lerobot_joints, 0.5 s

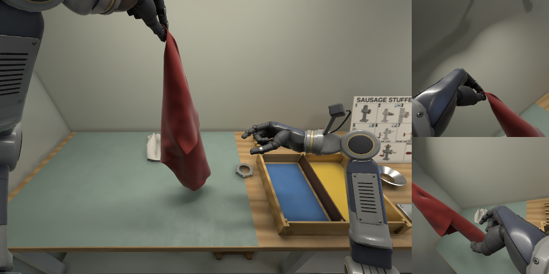R joints 45 45 -32 99 89 -81 39, 493 -125 1140, -17 93 -34, 98 18 0, 31, tips 15 15 125, 15 79 125, 6 43 74, -10 40 66, -21 39 60. L joints 30 107 -35 95 53 -90 40, 525 86 1404, 62 -16 -77, -74 20 -64, 0, tips 15 -42 126, 17 -52 126, 6 -45 63, -10 -43 56, -22 -41 51. Torso joints 580. Base. Head 0 38. Camera 120 0 1453, 79 0 -62, 0 -100 0
{"right_j1.pos": 45.0, "right_j2.pos": 44.7, "right_j3.pos": -31.7, "right_j4.pos": 99.1, "right_j5.pos": 88.6, "right_j6.pos": -81.0, "right_j7.pos": 39.1, "right_grip.pos": 33, "right_thumb_x.pos": 15.2, "right_thumb_y.pos": 14.8, "right_thumb_z.pos": 124.6, "right_index_x.pos": 15.3, "right_index_y.pos": 78.9, "right_index_z.pos": 125.3, "right_middle_x.pos": 6.4, "right_middle_y.pos": 43.5, "right_middle_z.pos": 74.2, "right_ring_x.pos": -9.9, "right_ring_y.pos": 39.9, "right_ring_z.pos": 66.0, "right_little_x.pos": -21.1, "right_little_y.pos": 39.4, "right_little_z.pos": 59.8, "left_j1.pos": 29.5, "left_j2.pos": 107.2, "left_j3.pos": -35.5, "left_j4.pos": 94.9, "left_j5.pos": 53.0, "left_j6.pos": -89.9, "left_j7.pos": 39.6, "left_grip.pos": 0, "left_thumb_x.pos": 14.6, "left_thumb_y.pos": -42.0, "left_thumb_z.pos": 125.6, "left_index_x.pos": 16.8, "left_index_y.pos": -52.2, "left_index_z.pos": 125.8, "left_middle_x.pos": 6.5, "left_middle_y.pos": -44.7, "left_middle_z.pos": 62.7, "left_ring_x.pos": -9.9, "left_ring_y.pos": -43.2, "left_ring_z.pos": 56.0, "left_little_x.pos": -21.8, "left_little_y.pos": -41.4, "left_little_z.pos": 51.0, "t1.pos": 579.6, "forward.pos": 0.0, "left.pos": 0.0, "turn_left.pos": 0.0, "pan.pos": 0.0, "tilt.pos": 38.0}

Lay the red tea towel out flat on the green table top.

{"right_j1.pos": 44.8, "right_j2.pos": 44.6, "right_j3.pos": -31.6, "right_j4.pos": 99.0, "right_j5.pos": 88.8, "right_j6.pos": -80.8, "right_j7.pos": 39.3, "right_grip.pos": 33, "right_thumb_x.pos": 15.2, "right_thumb_y.pos": 14.9, "right_thumb_z.pos": 124.6, "right_index_x.pos": 15.4, "right_index_y.pos": 78.8, "right_index_z.pos": 125.3, "right_middle_x.pos": 5.7, "right_middle_y.pos": 43.1, "right_middle_z.pos": 74.1, "right_ring_x.pos": -9.9, "right_ring_y.pos": 40.1, "right_ring_z.pos": 65.4, "right_little_x.pos": -20.6, "right_little_y.pos": 39.4, "right_little_z.pos": 59.1, "left_j1.pos": 29.7, "left_j2.pos": 105.1, "left_j3.pos": -33.5, "left_j4.pos": 93.8, "left_j5.pos": 55.8, "left_j6.pos": -87.2, "left_j7.pos": 34.9, "left_grip.pos": 0, "left_thumb_x.pos": 19.4, "left_thumb_y.pos": -78.8, "left_thumb_z.pos": 107.8, "left_index_x.pos": 24.0, "left_index_y.pos": -17.0, "left_index_z.pos": 106.1, "left_middle_x.pos": 6.5, "left_middle_y.pos": -44.8, "left_middle_z.pos": 62.6, "left_ring_x.pos": -10.1, "left_ring_y.pos": -43.5, "left_ring_z.pos": 55.8, "left_little_x.pos": -21.3, "left_little_y.pos": -41.2, "left_little_z.pos": 51.6, "t1.pos": 579.6, "forward.pos": 0.0, "left.pos": 0.1, "turn_left.pos": 0.0, "pan.pos": 0.0, "tilt.pos": 38.0}
